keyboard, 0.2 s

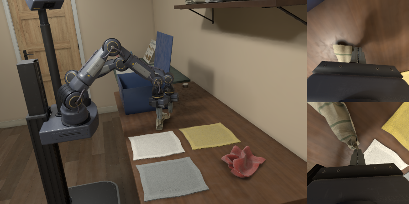R -13 626 1495, 0 100 0, 77 0 -63, 2. L 62 667 1690, 0 100 0, 96 0 -30, 2. Base. Camera 711, -3 33 94, 100 8 0

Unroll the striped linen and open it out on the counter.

R> d2 r2 q2 L> r9 w3 q1
